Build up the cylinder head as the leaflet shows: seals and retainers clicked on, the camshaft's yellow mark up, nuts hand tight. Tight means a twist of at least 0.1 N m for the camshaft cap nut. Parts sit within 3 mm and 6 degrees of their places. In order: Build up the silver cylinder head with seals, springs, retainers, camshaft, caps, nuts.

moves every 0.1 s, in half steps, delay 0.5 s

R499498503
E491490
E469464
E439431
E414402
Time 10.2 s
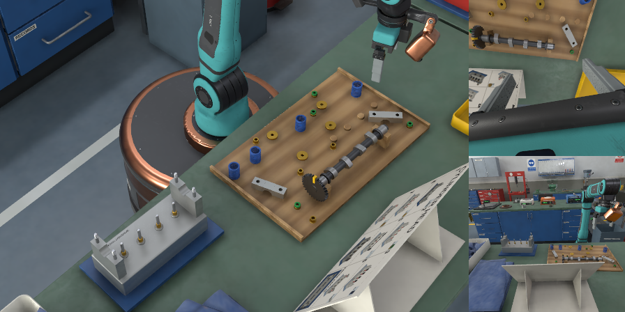C550 R582815578500600500544500590110

E402389
E409396
E433423
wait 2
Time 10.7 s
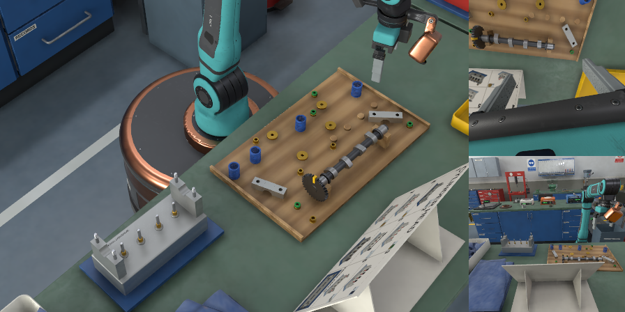C550 R582815578500600500544500590110

hold
hold
hold
hold
hold
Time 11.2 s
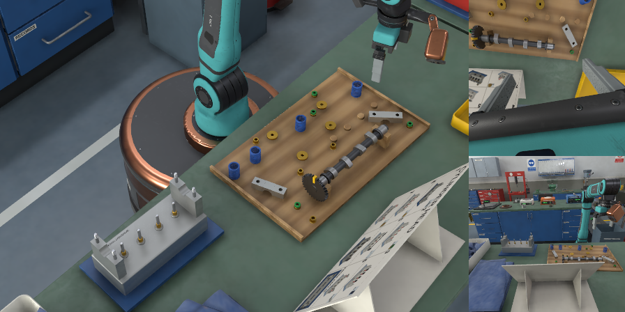C550 R582815578500600500544500590110

E499508
E496532
E491565
E488595
E486611
E487607
E490583
hold
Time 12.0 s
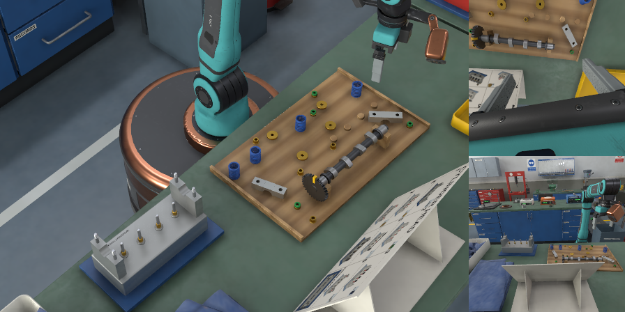C550 R582815578500600500544500590110

hold
hold
hold
hold
hold
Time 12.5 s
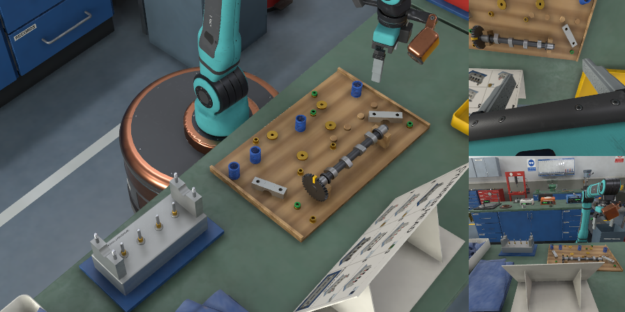C550 R582815578500600500544500590110

hold
E504501
E524501
E555502
E590503
E618504
E634505
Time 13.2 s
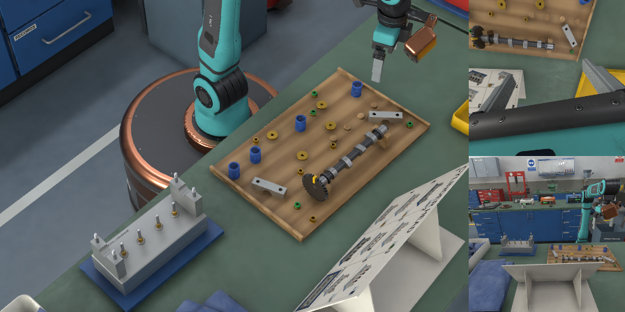C550 R582815578500600500544500590110

E636505
E624505
E597504
E561502
hold
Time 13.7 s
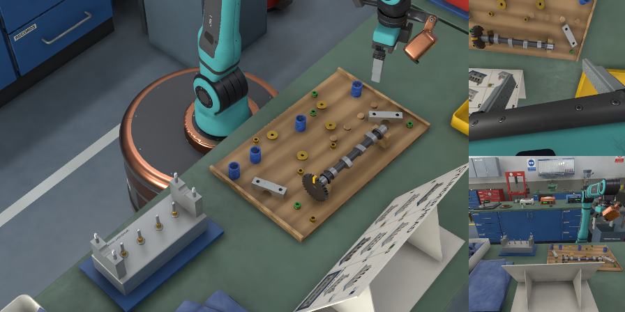C550 R582815578500600500544500590110

hold
hold
hold
hold
hold
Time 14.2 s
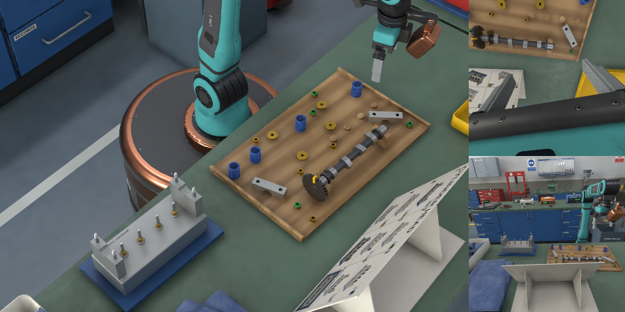C550 R582815578500600500544500590110

R491490495
R482490486500500500460
R464508466500500500460
R444534449500502500460
R427558433500502500460
R419572424500504500463
R414578420498504501500
R413580416498504501500
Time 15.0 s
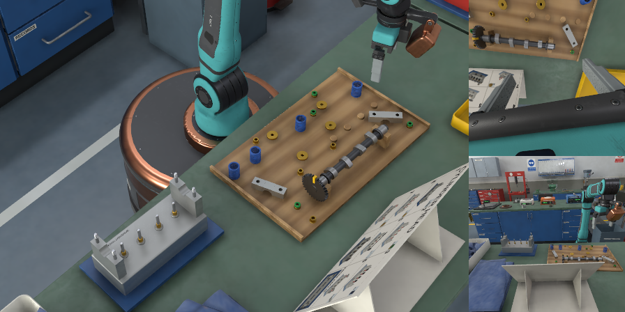C550 R581815577500600500544500590104

R410580416498504501500
R410580416498506501500
R409582416
R409582417498506501500
R410582414
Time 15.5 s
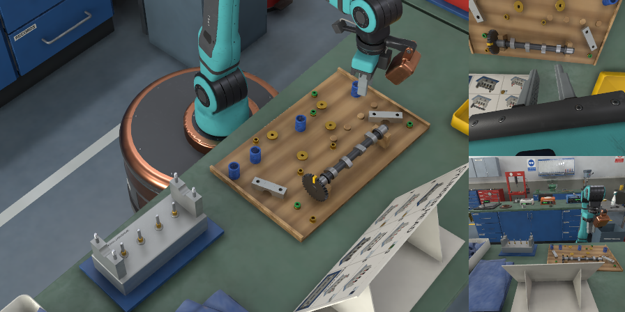C550 R568825564500600500546499589027

R412580414498504501500
R415582414498504501500
R419584422498504501500
R431592436500504500500
R447596452
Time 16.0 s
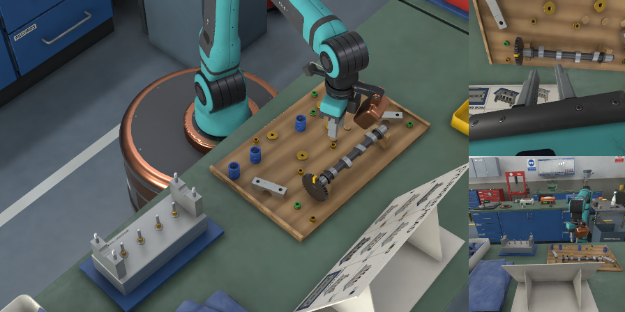C550 R551842547500600500548500588027

R465588472
R480572486
R491544496
hold
hold
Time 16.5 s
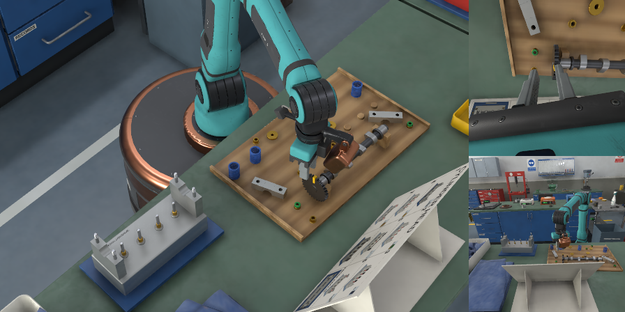C550 R535859531500600500551500586027

hold
hold
hold
hold
R498496504
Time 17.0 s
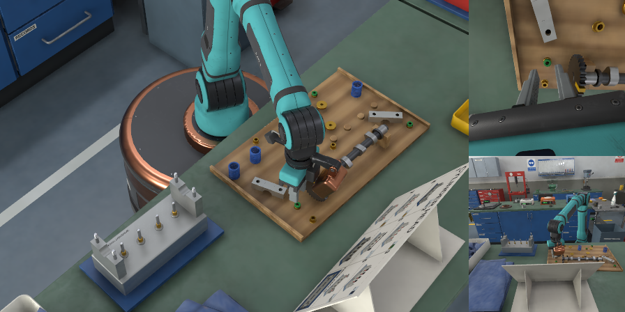C550 R531872527500600500551500586027

R499494505
hold
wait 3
R499508503
R500522504
R502538503
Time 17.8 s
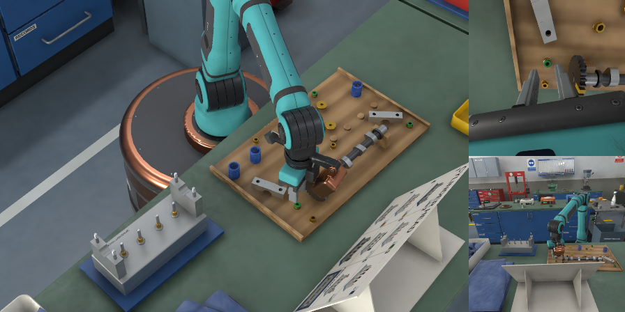C550 R530872527500600500551500586027

R502546503
R501546502
R501538502
R501526502
hold
R499502503
R499498503498500501473
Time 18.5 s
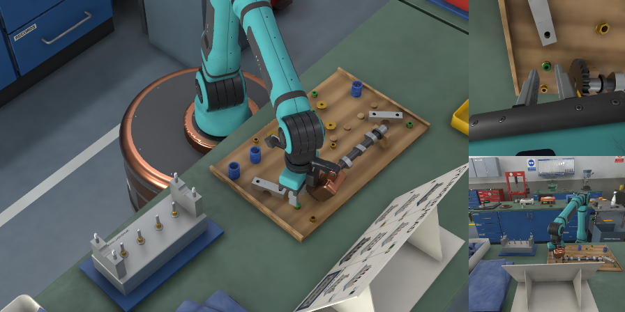C550 R531877527500600500551500586027

hold
hold
hold
R499494503
R499480503
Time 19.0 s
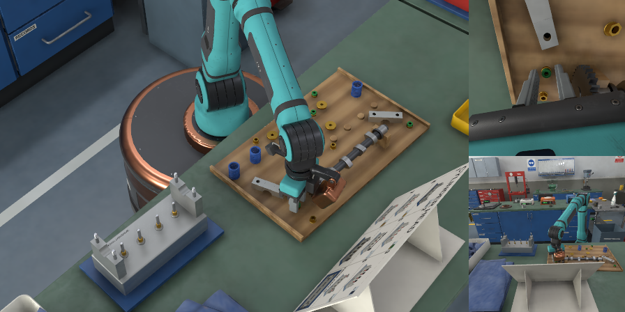C550 R531882527500600500551500586027

R498462501
R500448500
R501446502
R501458502
hold
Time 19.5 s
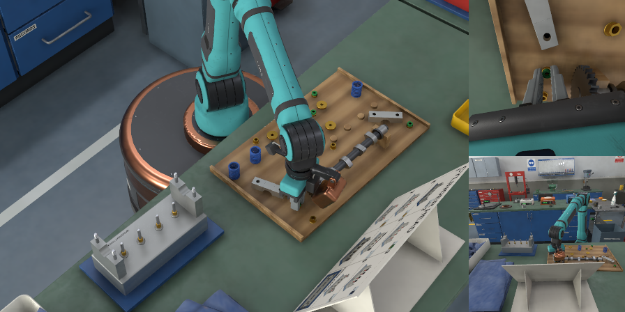C550 R531882527500600500551500586014

hold
hold
hold
R499480503
R497462502
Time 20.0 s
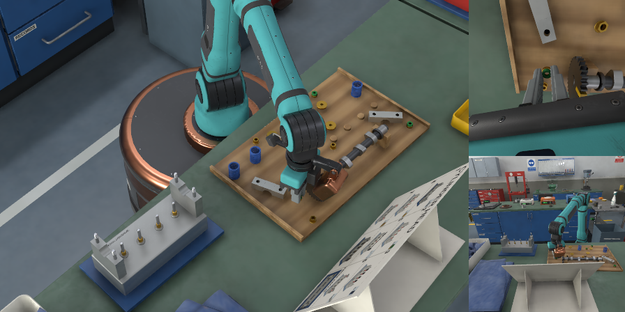C550 R531874527500600499551501586014

R487430498
R475406494500498500500
R449398481499490498500
R423406469500480500500
R395426459500470500500
R379446452500460500500
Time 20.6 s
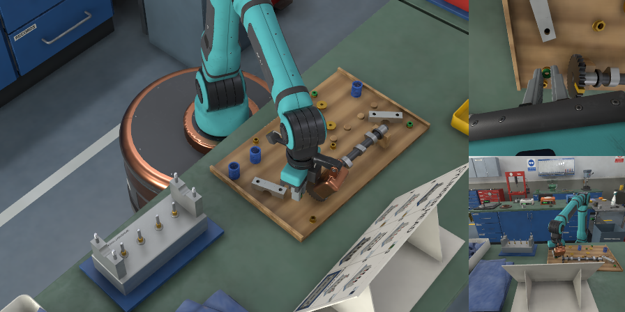C550 R531872527500600499551501586014

R371458449500454500500
R370464448500452500500
R370468450501452502500
R370470450501450502500
R370468451500450502500
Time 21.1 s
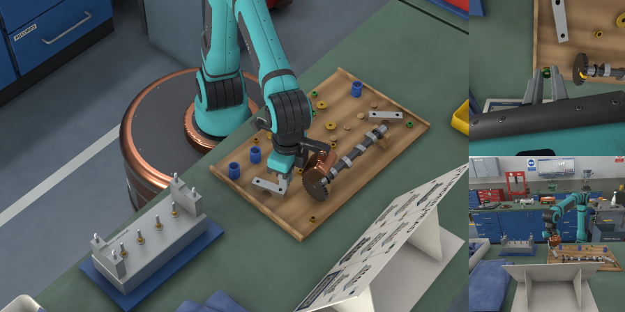C550 R521855523500600499544500590014

R368468451500450502500
R367466452498450502500
R366466453498450502500
R365468452500452500500
R366468449500452500500
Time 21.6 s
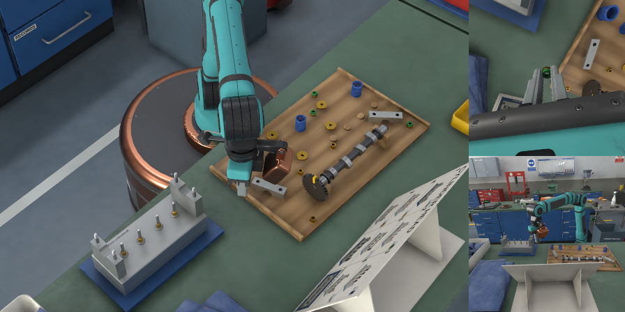C550 R496848512501600500514500599014

R366470449500452500500
R368470451499450502500
R368472454499452502500
R370478453499456502500
R381502457499468502500
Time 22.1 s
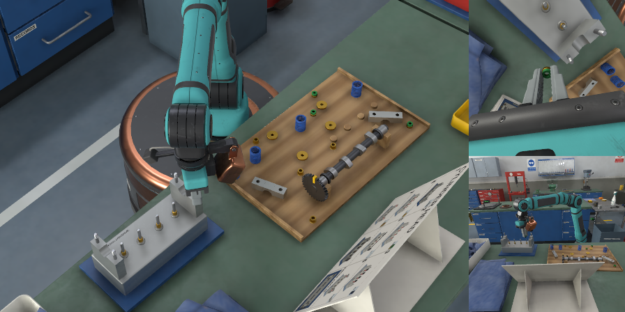C550 R470842502501600500480500598014

R400526461499478502500
R433542475
R460546487
R484532498500498500500
hold
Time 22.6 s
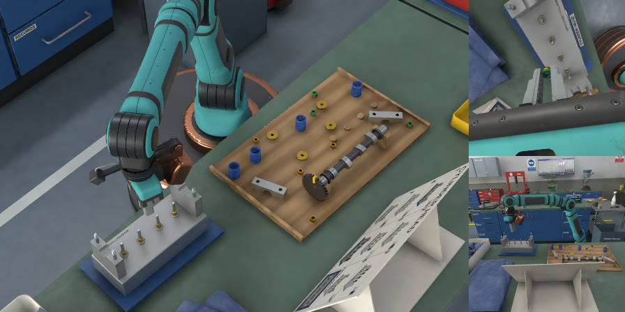C550 R445837492501600500449500586014

hold
hold
R499498502
hold
R499500502
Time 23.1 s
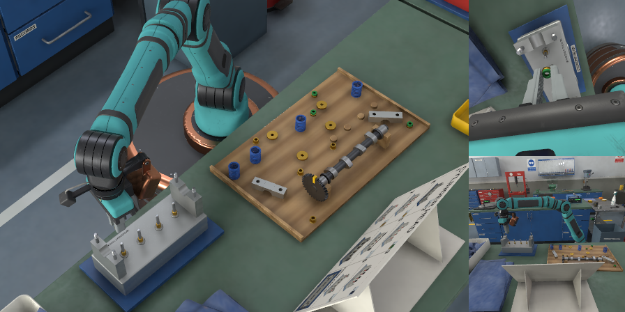C550 R431843487500600500441500581014

R499512502
R498524499
R500536497
R501540496
R501532498
R500522500
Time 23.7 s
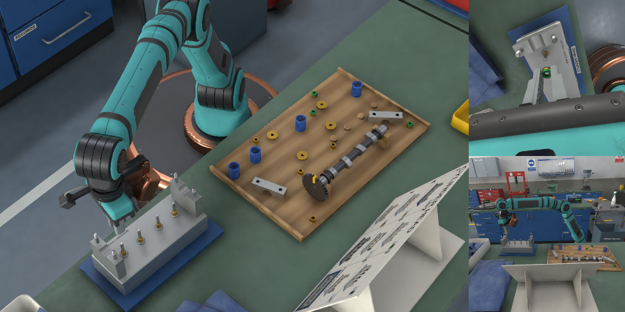C550 R431844487501600500441500581014

R499514502
R499510502
R499508502
R499508502
hold
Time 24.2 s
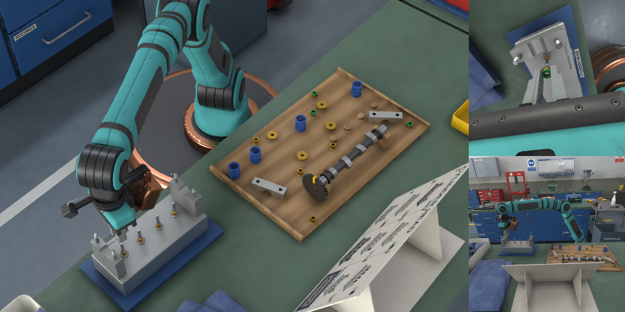C550 R431851486501600500441500581014

hold
hold
hold
R499502504
R498508506
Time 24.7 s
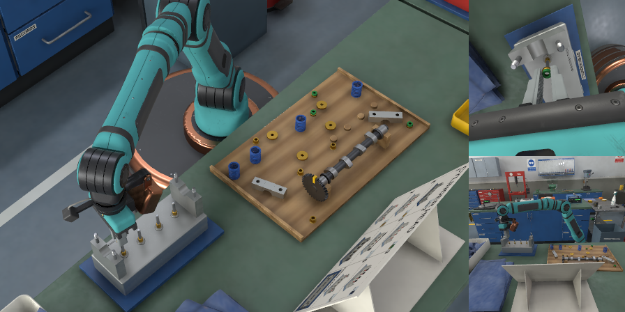C550 R431854485501600500441500581014

R498514506
R498518506
R499518504
R499518504
hold
hold
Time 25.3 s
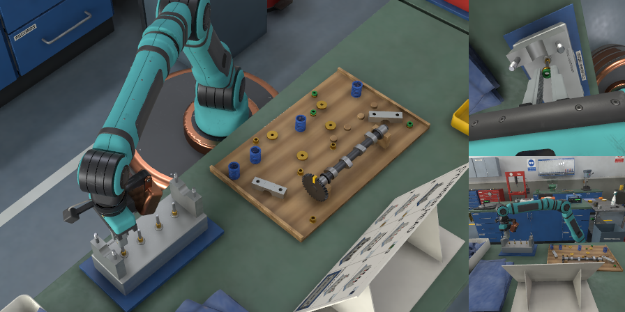C550 R431855486501600500441500581014

hold
R499500502
R499496502
R499484502
R498480503
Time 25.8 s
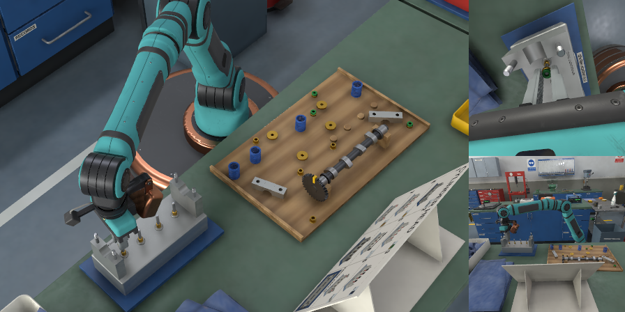C550 R431858486501600500441501581014

R498478503
R500480503
hold
hold
hold
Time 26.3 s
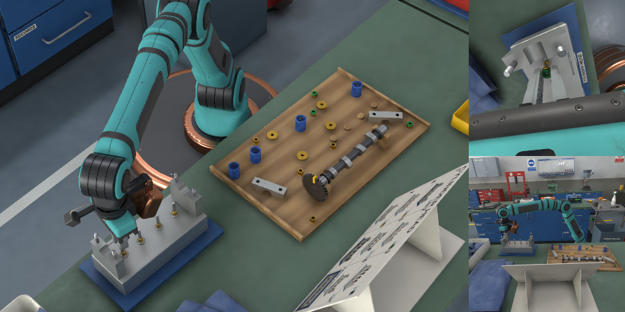C550 R431858486501600500441500581014

hold
R498502503
R498506503
R498510503
R499512504
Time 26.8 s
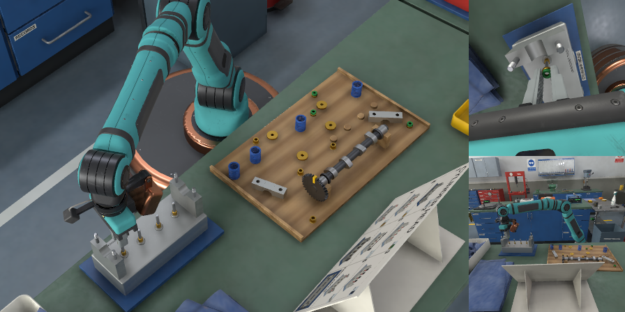C550 R431855486501600500441500581014

R499514504
R499514504
hold
hold
hold
R498500503
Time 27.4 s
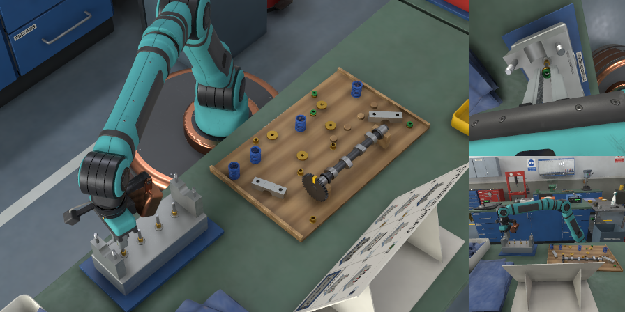C550 R431857486501600500441500581014

R497496500
R497490500
R497484500
R499480502
R500480503
R500484503
hold
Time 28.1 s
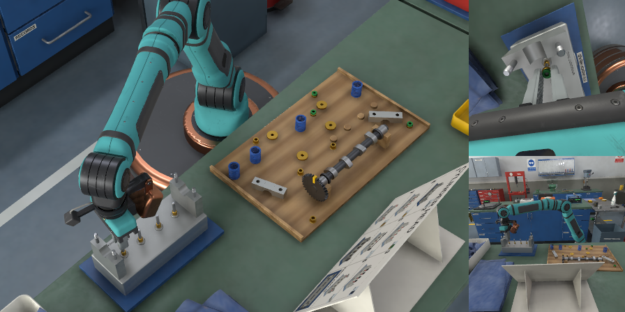C550 R431858486501600500441500581014

hold
hold
hold
R500502503
R500508503
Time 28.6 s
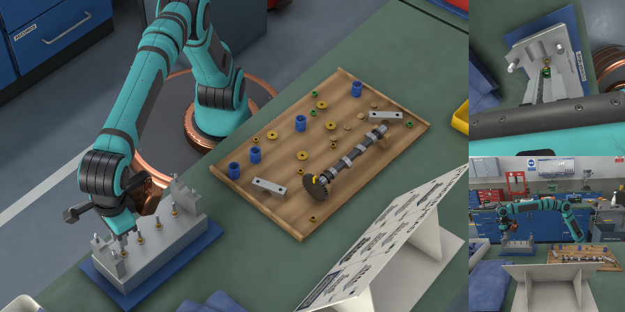C550 R431855486501600500441500581014

R500512503
R499514504
R499514504
R499514504
R500510503
hold
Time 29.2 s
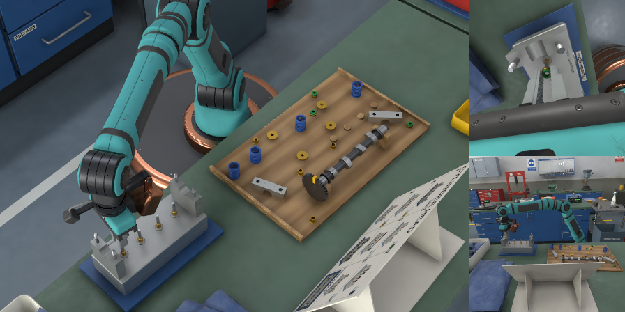C550 R431856486501600500441500581014

hold
hold
hold
R499510504
R499524504
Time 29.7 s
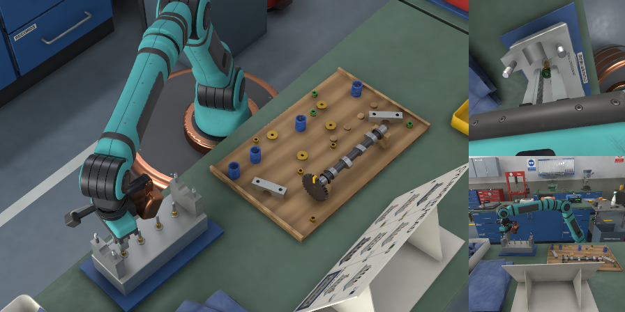C550 R431859486501600500441500581014

R499532504
R499532504
R498528503
R498522503
hold
hold
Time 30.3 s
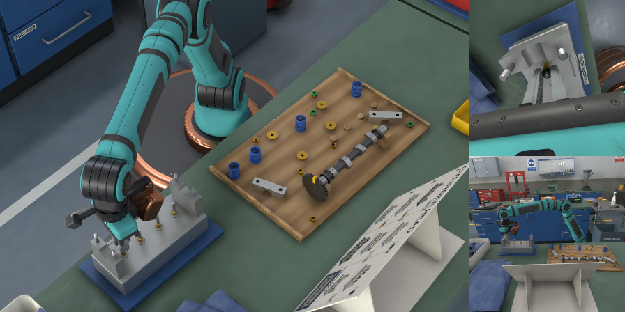C550 R431861486501600500441500581014

R498502503
R498496503
R498494503
hold
hold
hold
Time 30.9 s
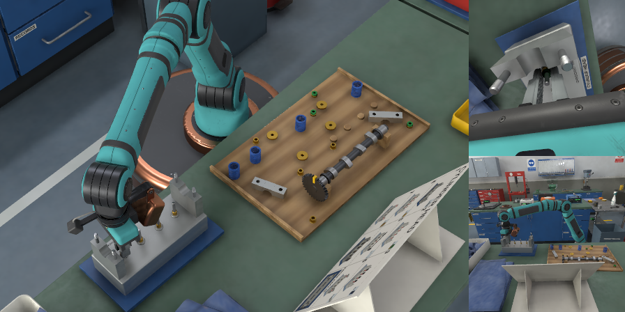C550 R431865486501600500441501581014

R498494503500500500515
R498494503500500500510
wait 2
R500488503
R502472504
R504444505
R506412505
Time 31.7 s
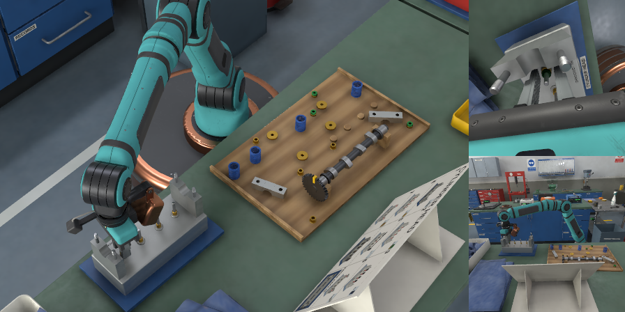C550 R431865486501600500441500581024

R512386511
R522370524500502500500
R538376543
R559392565500504500500
R577422585500506500503
R592450601500508500500
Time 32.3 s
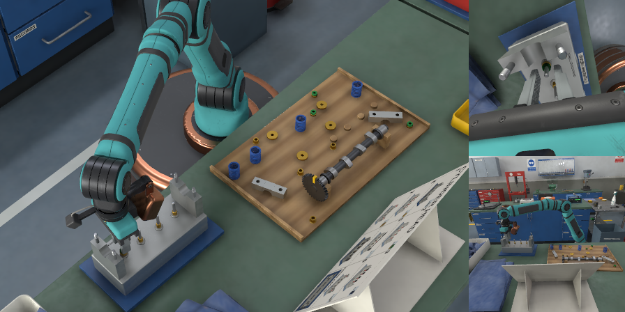C550 R432859486501600500441500581024

R598480608500508500500
R602502606500508500500
R600518606500508500500
R602528603500508500500
R601534605501508498500
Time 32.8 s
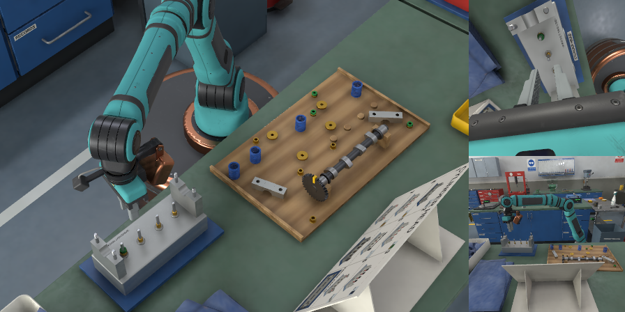C550 R440837494501600500443500582027

R602534608501508498500
R599534610501508498500
R598534609498508499500
R596534609498508499500
R597536610501508498500
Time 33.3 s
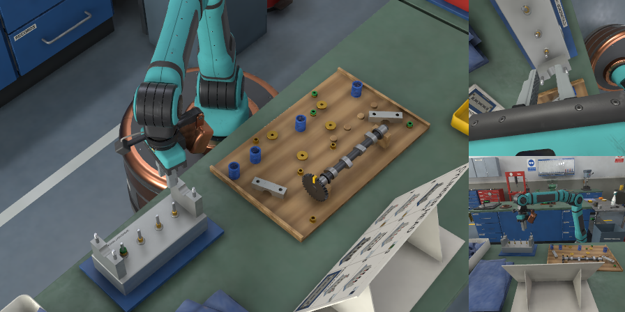C550 R460837514500600500447500585027

R597534610501508498500
R600534610501508498500
R600532611501508498500
R601534607501508498500
R600534605501508498500
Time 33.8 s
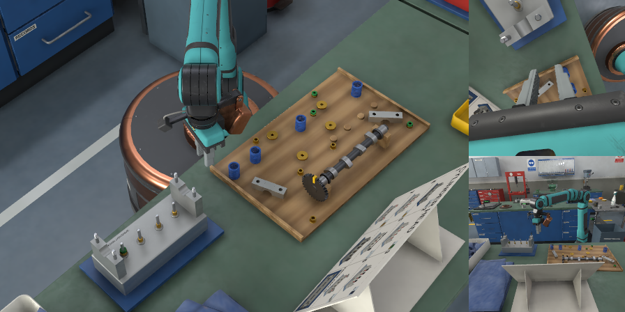C550 R479844535500600500452500588027

R598536605501510498500
R597536605
R597536605501508498500
R600536607501508498500
R602534608501508498500
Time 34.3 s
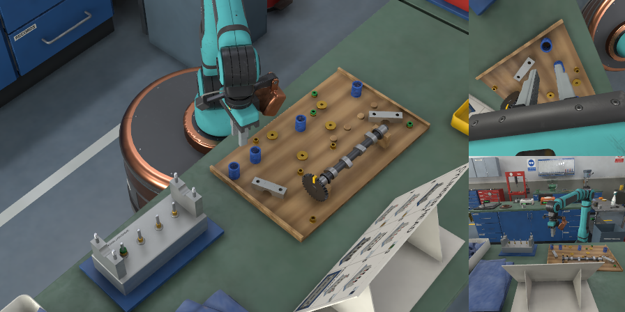C550 R499851556500600500457500590027

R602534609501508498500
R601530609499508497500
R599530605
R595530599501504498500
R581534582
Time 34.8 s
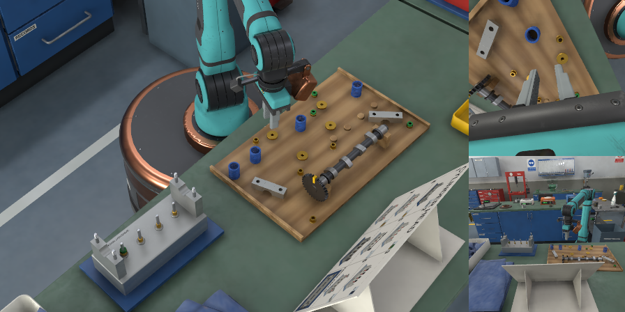C550 R518859576500600500462500593027

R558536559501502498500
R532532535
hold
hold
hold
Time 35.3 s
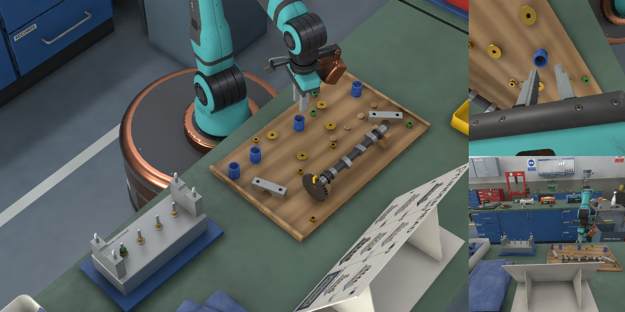C550 R538866596500600499467501594027

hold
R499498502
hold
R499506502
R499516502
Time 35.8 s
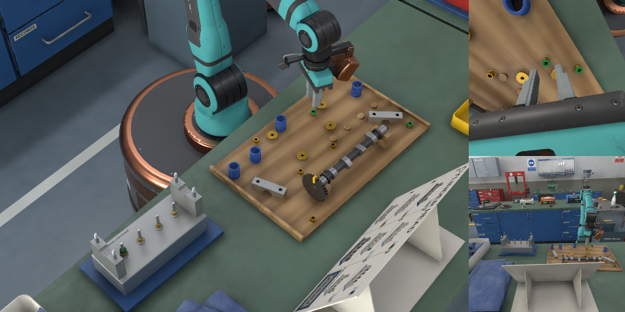C550 R545871603500600500468501595027

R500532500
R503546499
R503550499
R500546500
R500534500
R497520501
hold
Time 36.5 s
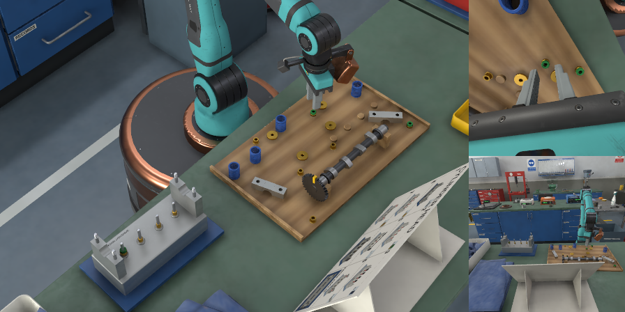C550 R546875603501600500468500595027

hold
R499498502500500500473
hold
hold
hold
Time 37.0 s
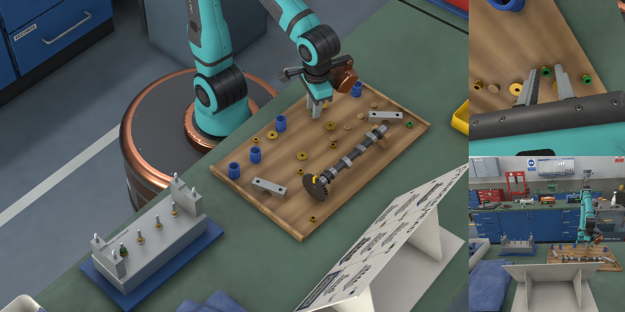C550 R546882603501600500468500595027

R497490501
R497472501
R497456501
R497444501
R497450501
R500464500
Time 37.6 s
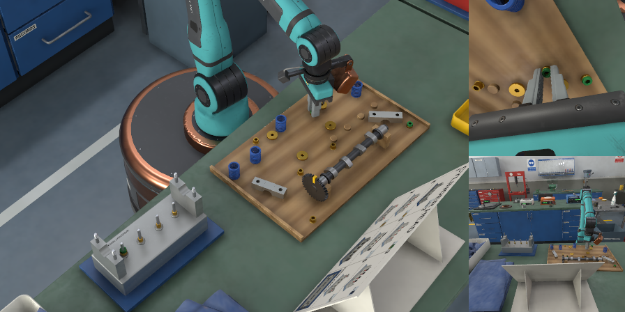C550 R546883603500600500468500595014

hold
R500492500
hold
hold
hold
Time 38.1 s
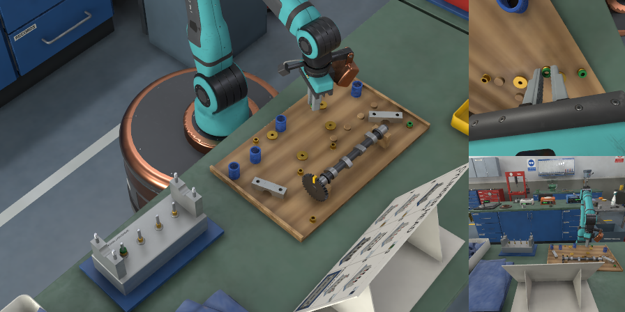C550 R546875603501600500468500595014

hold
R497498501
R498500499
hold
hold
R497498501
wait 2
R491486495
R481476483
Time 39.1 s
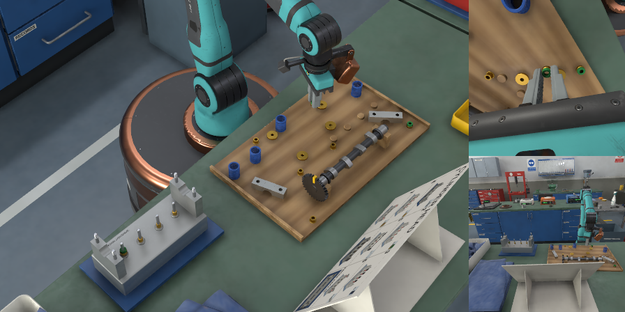C550 R546874603501600500468500595014

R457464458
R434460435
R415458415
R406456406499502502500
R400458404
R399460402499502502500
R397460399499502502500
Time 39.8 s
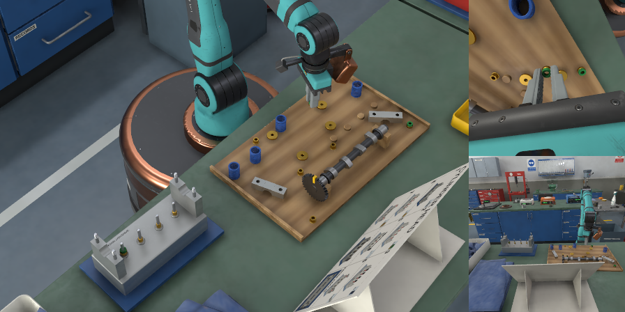C550 R544871600501600500468500595014

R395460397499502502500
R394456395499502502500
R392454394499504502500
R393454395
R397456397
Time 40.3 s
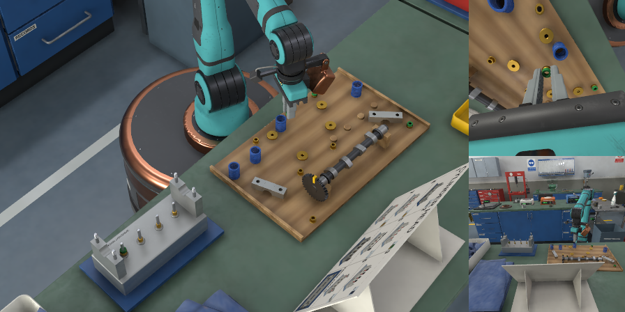C550 R526863583501600500468500595014

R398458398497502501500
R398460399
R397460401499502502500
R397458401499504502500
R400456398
